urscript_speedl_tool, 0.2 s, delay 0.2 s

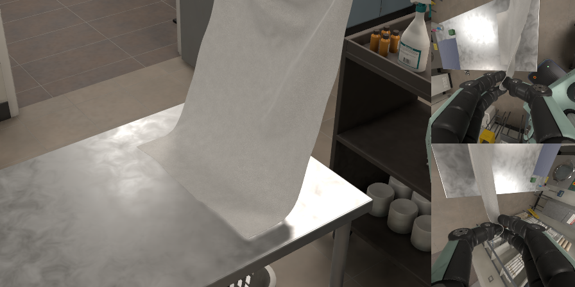R 49 598 1851, -67 73 -12, -58 -62 -53, 0, tips 0 -14 174, 15 -2 176, -15 1 176. L 293 590 1500, -38 91 -14, 74 39 54, 0, tips 0 9 176, 15 -3 178, -15 -2 178. Camera 1191, 0 57 82, 100 0 0

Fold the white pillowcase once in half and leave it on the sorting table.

speedl(in_tool([-0.057, 0.110, -0.132, -0.36, -0.31, -0.07]), a=5) # right
rq_move(255) # right
set_thumb([0.000, 0.000, 0.000]) # right
set_index([0.000, 0.000, 0.000]) # right
set_middle([0.000, 0.000, 0.000]) # right
speedl(in_tool([0.031, -0.060, -0.178, 0.29, 0.43, -0.07]), a=5) # left
rq_move(255) # left
set_thumb([0.000, 0.000, 0.000]) # left
set_index([0.000, 0.000, 0.000]) # left
set_middle([0.000, 0.000, 0.000]) # left
